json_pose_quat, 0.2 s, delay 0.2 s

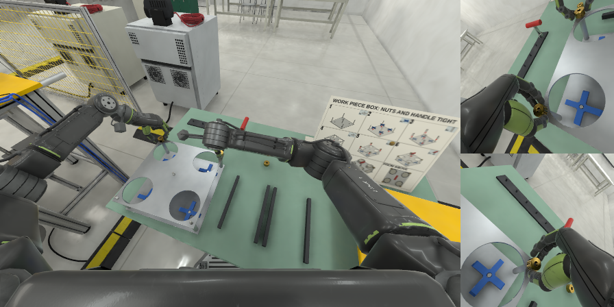R 486 44 109, -1 1 -100, 99 -11 -1, 22, tips 13 29 124, 24 66 125, 7 65 125, -9 40 60, -21 39 54. L 563 305 109, 0 -1 -100, -54 84 -1, 21, tips 17 -29 124, 24 -63 125, 6 -66 125, -9 -40 59, -21 -39 54. Base. Head 0 52. Camera 100 4 592, 62 0 -79, 0 -100 0
{"right": {"position": [0.486, 0.044, 0.109], "rotation": [0.007, -0.745, -0.667, 0.003], "gripper": 0.022, "thumb": [0.013, 0.029, 0.124], "index": [0.024, 0.066, 0.125], "middle": [0.007, 0.065, 0.125], "ring": [-0.009, 0.040, 0.060], "little": [-0.021, 0.039, 0.054]}, "left": {"position": [0.563, 0.305, 0.109], "rotation": [0.000, -0.280, 0.960, -0.004], "gripper": 0.021, "thumb": [0.017, -0.029, 0.124], "index": [0.024, -0.063, 0.125], "middle": [0.006, -0.066, 0.125], "ring": [-0.009, -0.040, 0.059], "little": [-0.021, -0.039, 0.054]}, "base": [0.000, 0.000, 0.000], "head": [-0.001, 0.902]}

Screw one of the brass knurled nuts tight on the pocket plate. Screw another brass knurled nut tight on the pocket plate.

{"right": {"position": [0.486, 0.041, 0.109], "rotation": [0.006, -0.427, -0.904, 0.001], "gripper": 0.025, "thumb": [0.014, 0.027, 0.124], "index": [0.025, 0.068, 0.125], "middle": [0.007, 0.067, 0.125], "ring": [-0.009, 0.040, 0.062], "little": [-0.021, 0.039, 0.055]}, "left": {"position": [0.563, 0.303, 0.110], "rotation": [-0.001, -0.573, 0.820, -0.006], "gripper": 0.025, "thumb": [0.016, -0.028, 0.124], "index": [0.024, -0.067, 0.125], "middle": [0.006, -0.068, 0.125], "ring": [-0.009, -0.040, 0.061], "little": [-0.021, -0.040, 0.055]}}
